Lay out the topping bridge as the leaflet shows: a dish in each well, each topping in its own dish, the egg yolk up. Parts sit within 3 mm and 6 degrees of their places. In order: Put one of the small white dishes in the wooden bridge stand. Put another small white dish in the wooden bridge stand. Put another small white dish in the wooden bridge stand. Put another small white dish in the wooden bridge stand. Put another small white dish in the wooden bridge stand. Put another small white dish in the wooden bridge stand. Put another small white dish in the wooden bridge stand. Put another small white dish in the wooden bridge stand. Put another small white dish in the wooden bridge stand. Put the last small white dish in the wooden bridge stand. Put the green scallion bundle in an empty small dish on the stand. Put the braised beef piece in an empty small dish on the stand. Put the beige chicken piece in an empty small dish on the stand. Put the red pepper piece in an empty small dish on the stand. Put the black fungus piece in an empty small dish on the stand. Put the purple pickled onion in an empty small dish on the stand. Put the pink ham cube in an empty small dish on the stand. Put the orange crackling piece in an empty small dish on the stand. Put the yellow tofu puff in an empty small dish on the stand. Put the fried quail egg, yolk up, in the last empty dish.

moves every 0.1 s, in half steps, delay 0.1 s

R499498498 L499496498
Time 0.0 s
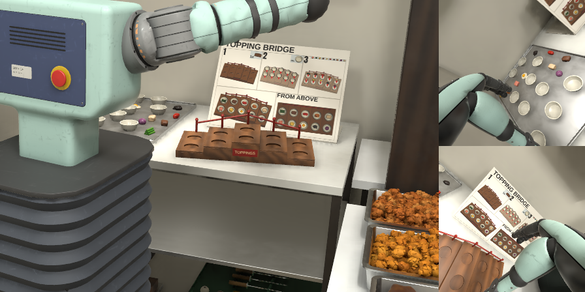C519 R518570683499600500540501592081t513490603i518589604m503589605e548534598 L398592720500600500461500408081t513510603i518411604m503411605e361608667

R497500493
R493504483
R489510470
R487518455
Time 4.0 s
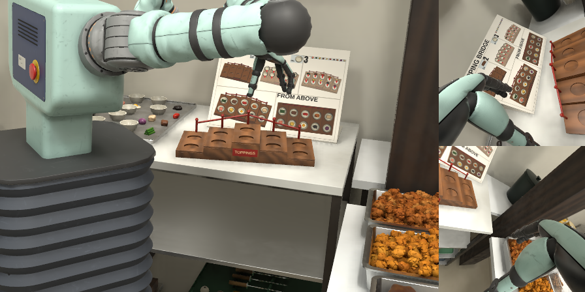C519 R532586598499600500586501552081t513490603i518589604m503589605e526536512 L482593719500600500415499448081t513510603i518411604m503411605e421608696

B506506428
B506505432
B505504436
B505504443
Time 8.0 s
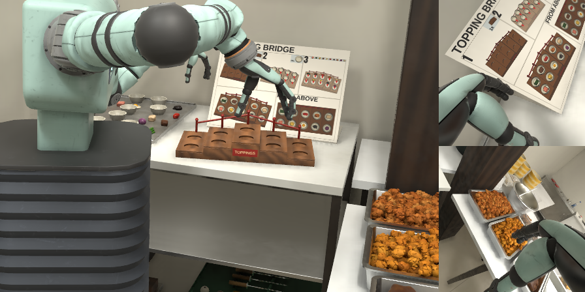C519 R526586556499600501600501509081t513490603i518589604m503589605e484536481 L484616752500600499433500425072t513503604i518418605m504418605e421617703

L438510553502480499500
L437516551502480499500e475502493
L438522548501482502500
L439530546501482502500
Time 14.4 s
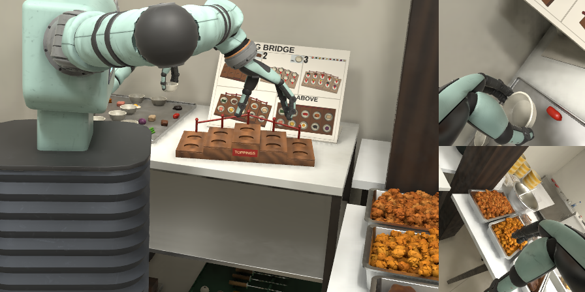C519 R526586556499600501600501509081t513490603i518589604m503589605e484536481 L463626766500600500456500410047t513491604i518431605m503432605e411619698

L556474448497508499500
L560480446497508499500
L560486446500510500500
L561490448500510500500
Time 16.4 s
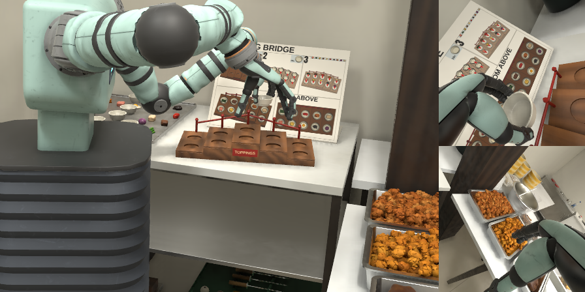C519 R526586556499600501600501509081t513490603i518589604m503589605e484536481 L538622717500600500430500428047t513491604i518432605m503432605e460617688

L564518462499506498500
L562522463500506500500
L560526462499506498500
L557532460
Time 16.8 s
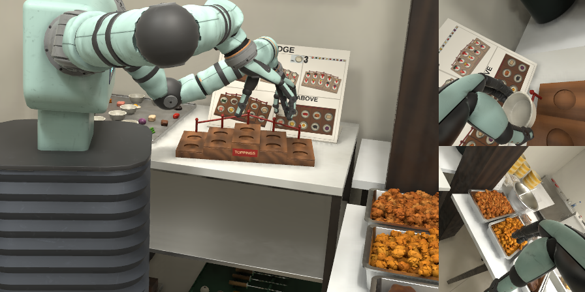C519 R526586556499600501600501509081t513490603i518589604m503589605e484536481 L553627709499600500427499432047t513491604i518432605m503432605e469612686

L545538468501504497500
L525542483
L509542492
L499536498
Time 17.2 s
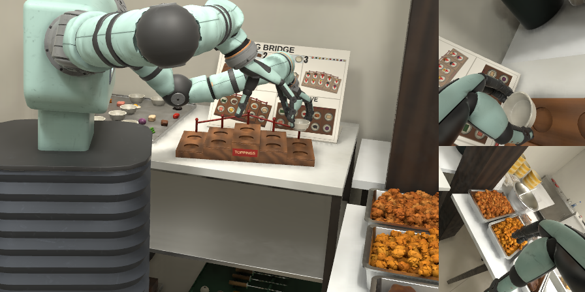C519 R526586556499600501600501509081t513490603i518589604m503589605e484536481 L564636702500600501425500434046t513491604i518432605m503432605e474609684

L496526500
L497516499
L497510499
hold
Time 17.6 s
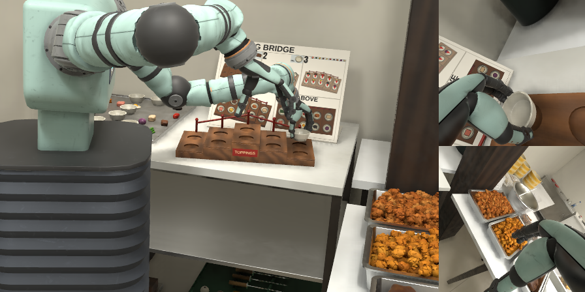C519 R526586556499600501600501509081t513490603i518589604m503589605e484536481 L564642701500600500425500434046t513491604i518432605m503432605e473610684

L498498501
hold
Lt502489499i498508499m501503499
hold
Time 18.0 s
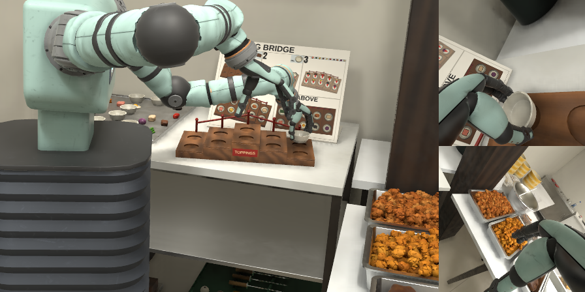C519 R526586556499600501600501509081t513490603i518589604m503589605e484536481 L564643701500600500425500434046t513491604i518432605m503432605e472610684

L498500501
L498504501
L499506503
L499506503t500490500i500508500
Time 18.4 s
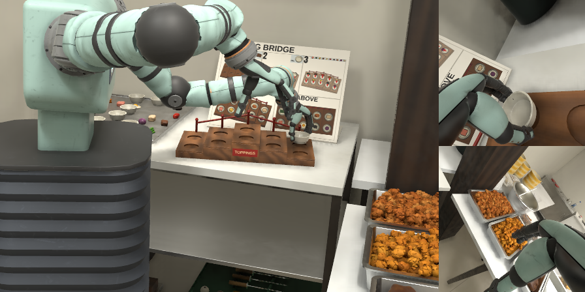C519 R526586556499600501600501509081t513490603i518589604m503589605e484536481 L564644701500600500425500434046t514491604i517432605m504432605e472611684

L498504501
L498502501
hold
hold
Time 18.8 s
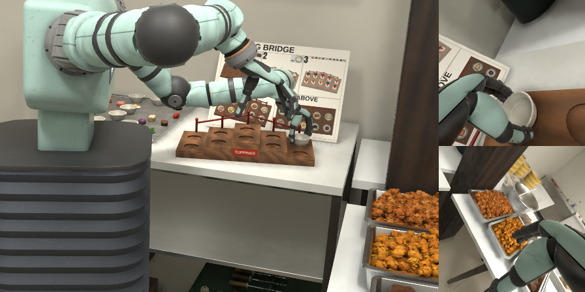C519 R526586556499600501600501509081t513490603i518589604m503589605e484536481 L564646702500600500425500434047t513491605i517432605m504432605e472610684

L497498499t499489499
L497500499
L497502499
L498504501
L498504501
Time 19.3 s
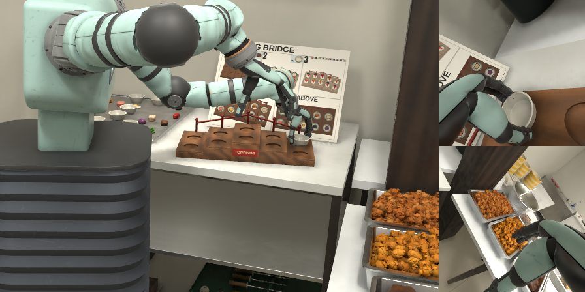C519 R526586556499600501600501509081t513490603i518589604m503589605e484536481 L564647702500600500425500434046t512491605i518432605m504432605e472611684

hold
L497500499
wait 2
Lt501492500i500506500m500503500
Lt500498500i500502500m500501500
Lt500501500i500499500m500499500
Lt500501500i500499500m500499500
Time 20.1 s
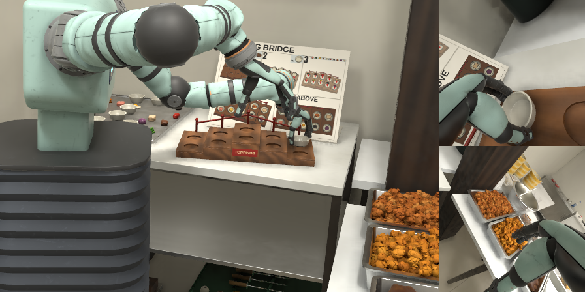C519 R526586556499600501600501509081t513490603i518589604m503589605e484536481 L564647702500600500425500434047t512491605i518431606m504432605e472611684

Lt500502500i500498500m500498500
Lt500502500i500497500m500497500
Lt500506500i500494500m500494500
Lt501505500m500494500
hold
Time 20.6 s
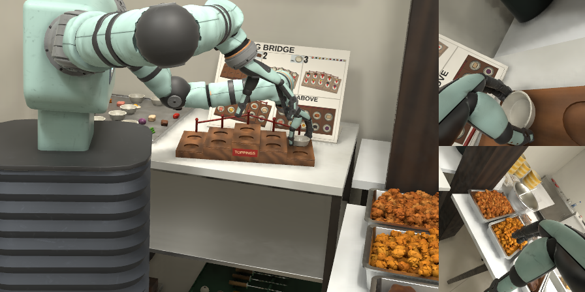C519 R526586556499600501600501509081t513490603i518589604m503589605e484536481 L564648702500600500425500434054t512494605i518427606m504428605e472611684

hold
hold
hold
L498490501t500504500i500495500m500495500
L498482501
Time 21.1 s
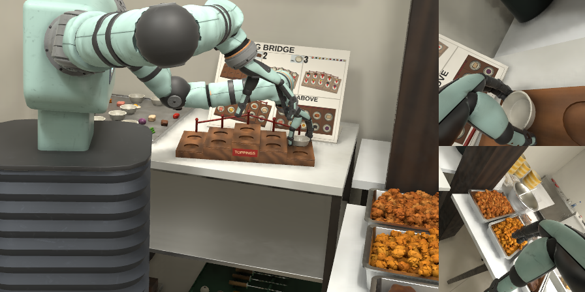C519 R526586556499600501600501509081t513490603i518589604m503589605e484536481 L564648702500600500425500434061t513498605i518424606m504424605e472611684

L498474501
L497466499e505494507
L494458502
L488450507
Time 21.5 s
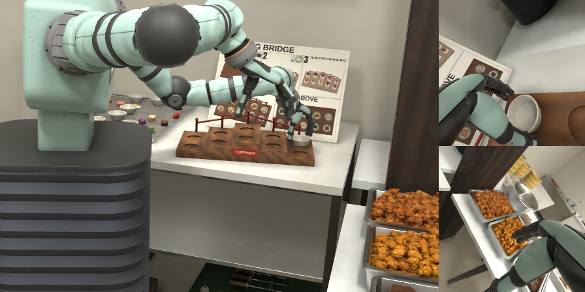C519 R526586556499600501600501509081t513490603i518589604m503589605e484536481 L564643702500600500425500434070t513502605i518419606m504419605e472610684

L468450522
L448454535
L436462543
L433468546
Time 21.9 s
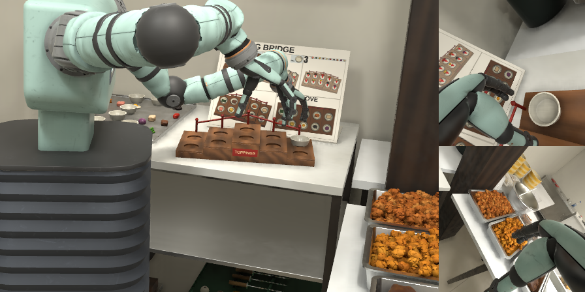C519 R526586556499600501600501509081t513490603i518589604m503589605e484536481 L558632706501600500425501434070t513502605i518419606m504419605e469612687

L431472547499502503500
L428474546
L426478545e452512525
L423480544
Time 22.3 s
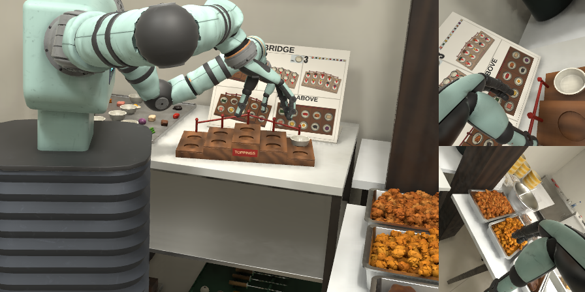C519 R526586556499600501600501509081t513490603i518589604m503589605e484536481 L543626716500600500424500435070t513502605i518419606m504419605e459616691

L423482544
L422486542
L420490543500500500500
L420492541
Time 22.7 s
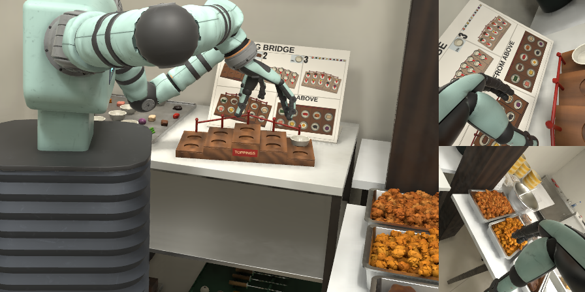C519 R526586556499600501600501509081t513490603i518589604m503589605e484536481 L526623726500600500424500435070t513502605i518419606m504419605e447618695

L421492538
L420494536
L420498536
L420498536501502502500
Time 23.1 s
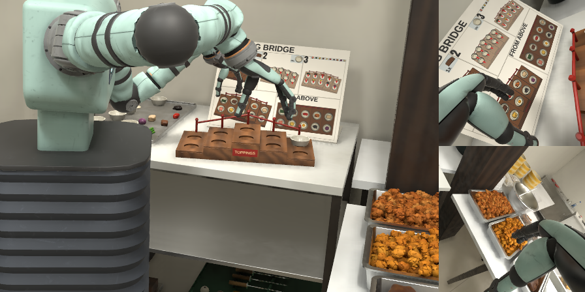C519 R526586556499600501600501509081t513490603i518589604m503589605e484536481 L508621734501600500424501435070t513502605i518419606m504419605e434620698

L417498535
L416498533
L421498534
L422498536498500501500
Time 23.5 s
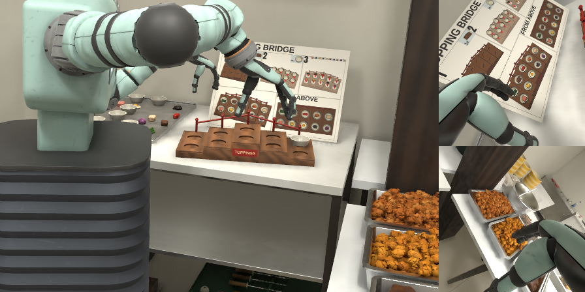C519 R526586556499600501600501509081t513490603i518589604m503589605e484536481 L490621742500600500423501436070t513502605i518419606m504419605e418619699

L421498538
L420500536
L420498536e455492491
L421498538501502502500
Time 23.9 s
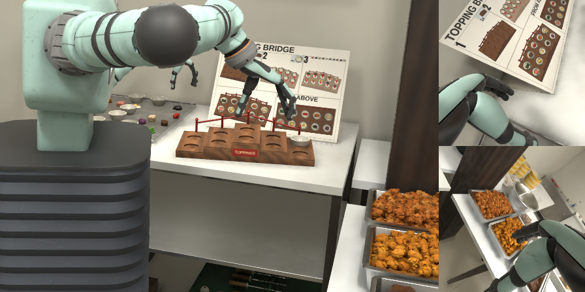C519 R526586556499600501600501509081t513490603i518589604m503589605e484536481 L472622751500600499423500436070t513502605i518419606m504419605e405617699

L421502538
L421508538
L422512537500500500500e473496488
L425514538
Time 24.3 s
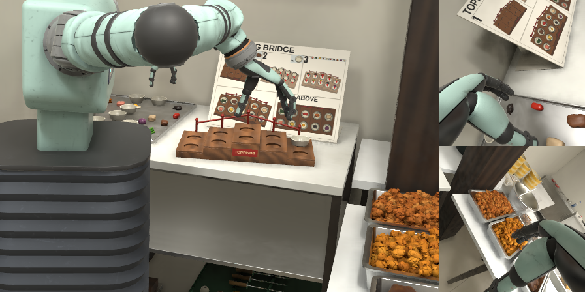C519 R526586556499600501600501509081t513490603i518589604m503589605e484536481 L455623759500600500423500437070t513502605i518419606m504419605e396614697

L427520538
L428526535
L429534532
L436538529e499504492
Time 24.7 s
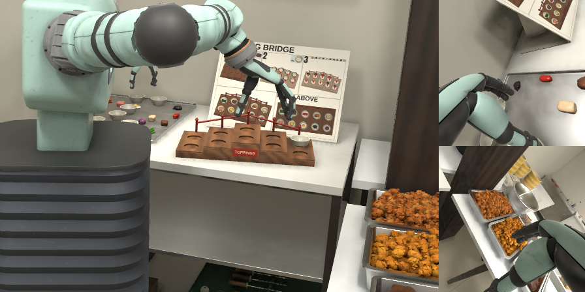C519 R526586556499600501600501509081t513490603i518589604m503589605e484536481 L438628768500600499423500437070t513502605i518419606m504419605e391613695

L453542522
L472544512
L487546505
L496544502
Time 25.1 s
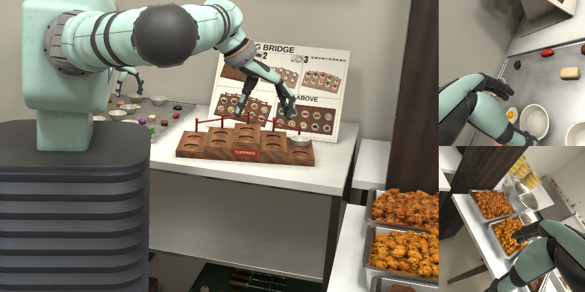C519 R526586556499600501600501509081t513490603i518589604m503589605e484536481 L428638773500600499422500437070t513502605i518419606m504419605e391614693

L499538498
L501530497
L501522497502502499500e515510494
L499514498
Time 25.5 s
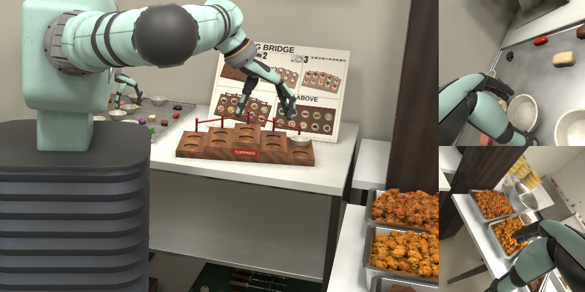C519 R526586556499600501600501509081t513490603i518589604m503589605e484536481 L427647773500600499423500437070t513502605i518419606m504419605e394617691

L498506501
hold
hold
L499496498
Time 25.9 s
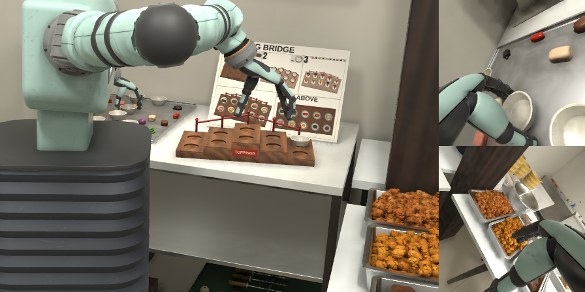C519 R526586556499600501600501509081t513490603i518589604m503589605e484536481 L427650774500600500422500437070t513502605i518419606m504419605e395618691

Lt500497500i500502500m500503500
L502496499t500495500i500504500m500505500
L504496498m500505500
Lt500496500i500504500m500505500
Lt500496500i500504500m500505500
Lt500496500i500504500m500505500
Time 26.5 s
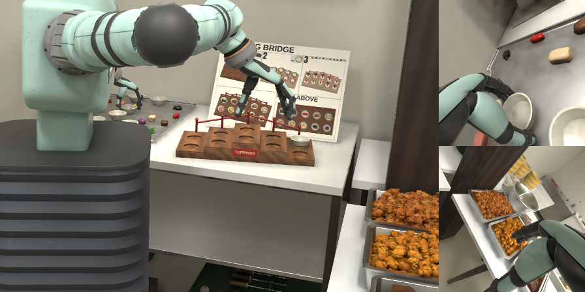C519 R526586556499600501600501509081t513490603i518589604m503589605e484536481 L428650773500600500422500437060t513497605i518424606m504425605e395618690

Lt500496500i500504500m500505500
Lt500496500i500504500m500505500
Lt500496500i500504500m500505500
Lt500501500i500504500m499500500
Li500504500
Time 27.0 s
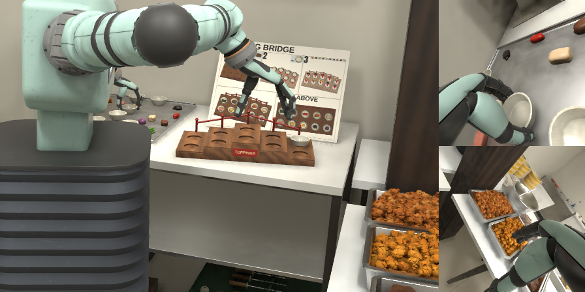C519 R526586556499600501600501509081t513490603i518589604m503589605e484536481 L428650773500600500422500437050t513493605i518430606m504431605e395618690

Lt500498500i500500499m500501500
L499490498t500492500i500502500m500503500
L499482498t500488500i500504500m500504500
L499474498t500488499i500506500m500504499
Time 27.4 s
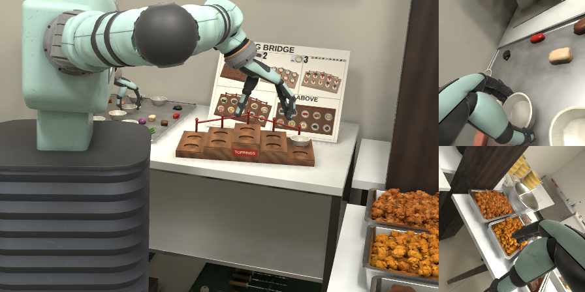C519 R526586556499600501600501509081t513490603i518589604m503589605e484536481 L428649773500600500422500437050t513493605i518431605m503431605e395618691

L497466499i500508499m500505499
L500456500t501490499m500506499
L503450497
L519446488t501489499e493492509
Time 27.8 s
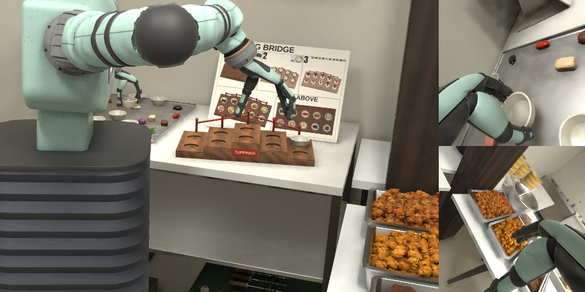C519 R526586556499600501600501509081t513490603i518589604m503589605e484536481 L428642773500600500422500437047t513491604i518431605m503432605e393616692

L536446476
L550450465
L561456459
L564462457e512504503
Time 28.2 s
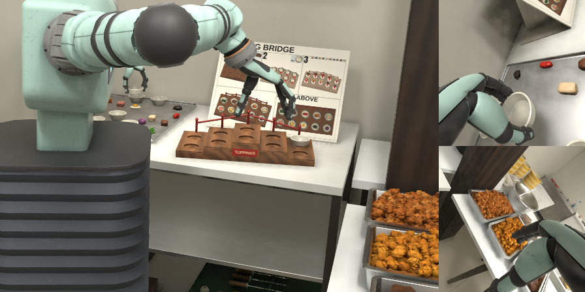C519 R526586556499600501600501509081t513490603i518589604m503589605e484536481 L435631769500600500422500437047t513491604i518432605m503432605e391614693

L564466457
L565470455
L567474452e518504507
L568478449
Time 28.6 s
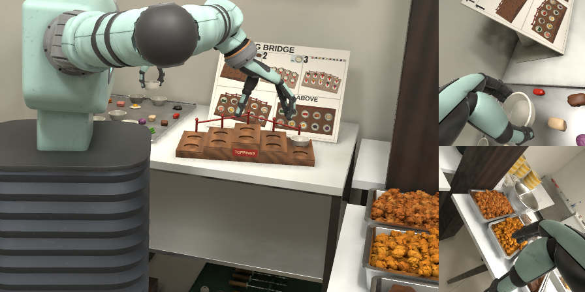C519 R526586556499600501600501509081t513490603i518589604m503589605e484536481 L450624759500600501422500437046t513491604i518432605m503432605e394615694

L568482449497502499500
L568488451e534508509
L569492453
L567494454500502500500
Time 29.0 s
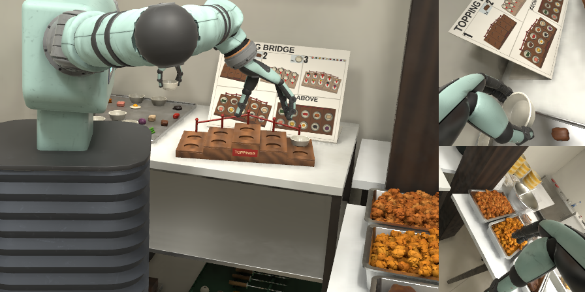C519 R526586556499600501600501509081t513490603i518589604m503589605e484536481 L465621748500600500422500438046t513491604i518432605m503432605e400617696

L567496454e545512505
L570496455
L570496455
L570496455
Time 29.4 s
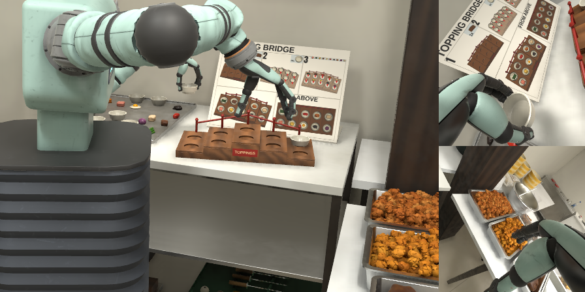C519 R526586556499600501600501509081t513490603i518589604m503589605e484536481 L481621738499600500421500438046t513491604i518432605m503432605e410619697

L571496457e561510496
L571496457499502498500
L571496457
L571496457
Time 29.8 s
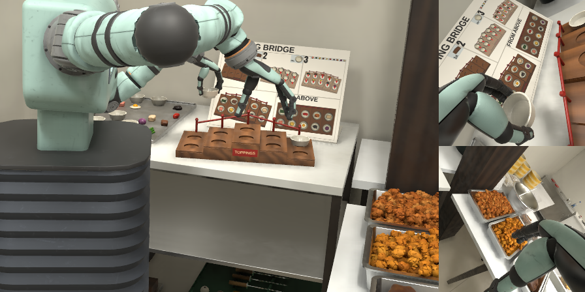C519 R526586556499600501600501509081t513490603i518589604m503589605e484536481 L498620728500600500421500439046t513491604i518432605m503432605e423621697

L573498456
L570498455
L568496456
L567498454
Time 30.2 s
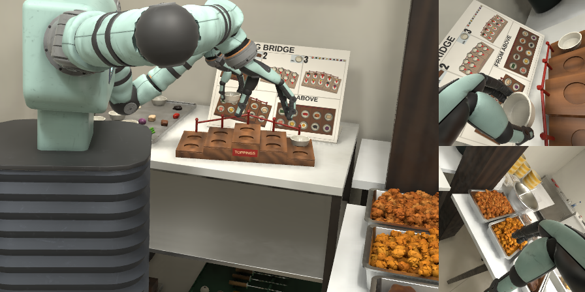C519 R526586556499600501600501509081t513490603i518589604m503589605e484536481 L514621719499600500421499439046t513491604i518432605m503432605e438621695

L569500453
L569502453501502497500
L567504452
L564508451
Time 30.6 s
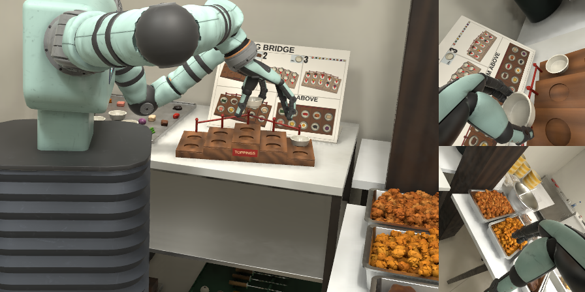C519 R526586556499600501600501509081t513490603i518589604m503589605e484536481 L530621708500600500421500439046t513491604i518432605m503432605e451619691

L563510449
L563512449
L561516450500502500500
L559520451
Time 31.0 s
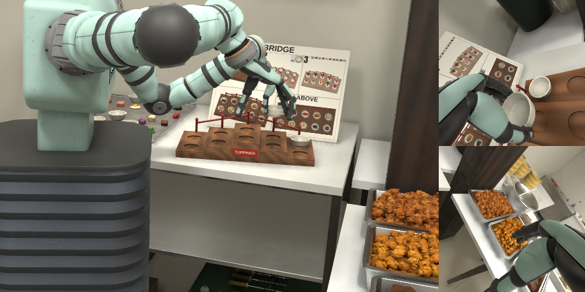C519 R526586556499600501600501509081t513490603i518589604m503589605e484536481 L546624697500600500421500439046t513491604i518432605m503432605e462616686

L559524449
L553532451
L544540455
L525544472
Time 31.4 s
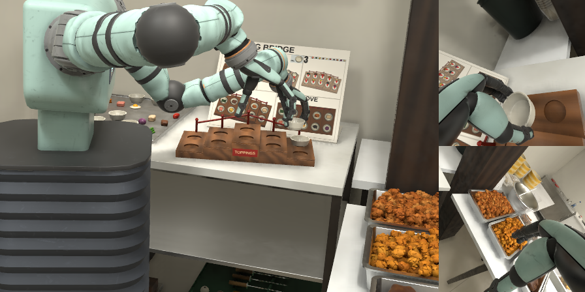C519 R526586556499600501600501509081t513490603i518589604m503589605e484536481 L559631686499600501420499440046t513491604i518432605m503433605e471613680

L509544490e497500508
L500540500
L497532503
L496522502
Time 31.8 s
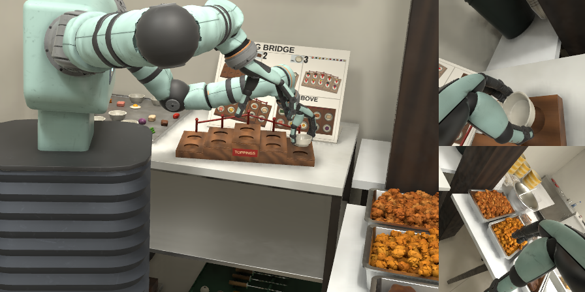C519 R526586556499600501600501509081t513490603i518589604m503589605e484536481 L563641682499600501420500440046t513490604i518432605m503433605e472612680

L497514499
L497508499
L498500501
hold
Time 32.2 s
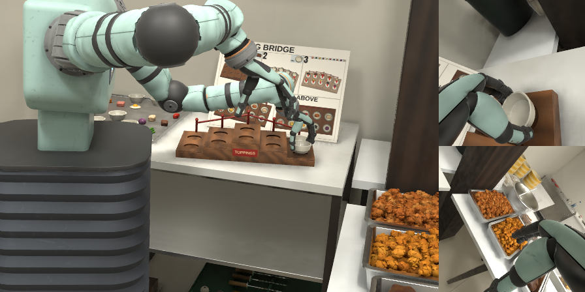C519 R526586556499600501600501509081t513490603i518589604m503589605e484536481 L563645682500600500420500440046t513490604i518432605m503433605e471613680

hold
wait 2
Lt500490499i499507500m502504499
L496498502
hold
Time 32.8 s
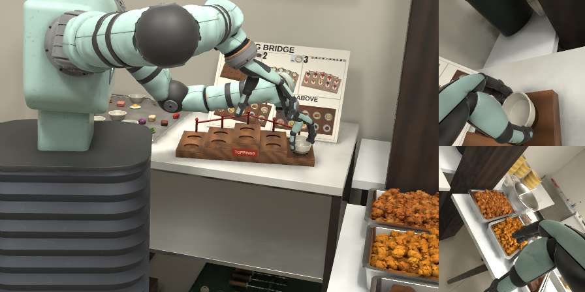C519 R526586556499600501600501509081t513490603i518589604m503589605e484536481 L563645682500600500420500440046t513490604i518432605m504432605e471613680

hold
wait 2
L499498498
L499502498
L500504500
